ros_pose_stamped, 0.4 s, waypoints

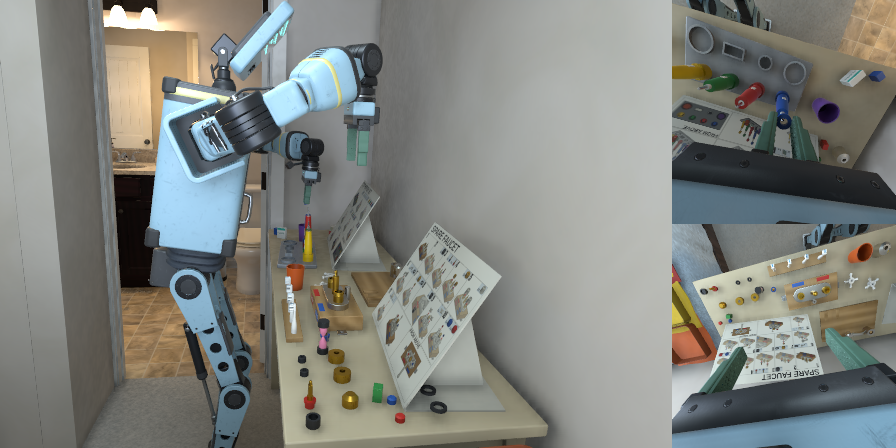R 337 -428 1232, 0 0 -100, 0 100 0, 110. L 306 332 997, -8 0 -100, -1 100 0, 20. Base. Camera 119 -1464 1317, 16 96 -22, 99 -16 4
right_pose: {position: {x: 0.3367, y: -0.4281, z: 1.2319}, orientation: {x: 0.000, y: 1.000, z: 0.001, w: 0.000}}
right_gripper: {position: 0.1100}
left_pose: {position: {x: 0.3060, y: 0.3320, z: 0.9973}, orientation: {x: 0.005, y: -0.999, z: 0.000, w: 0.038}}
left_gripper: {position: 0.0198}
base: {forward: 0.0000, left: 0.0000, turn_left: 0.000}

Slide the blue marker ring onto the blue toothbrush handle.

right_pose: {position: {x: 0.3366, y: -0.4284, z: 1.2320}, orientation: {x: 0.000, y: 1.000, z: 0.001, w: 0.000}}
left_pose: {position: {x: 0.3060, y: 0.3320, z: 0.9923}, orientation: {x: 0.004, y: -0.999, z: 0.000, w: 0.038}}
left_gripper: {position: 0.0008}
base: {forward: 0.0000, left: -0.0001, turn_left: 0.000}
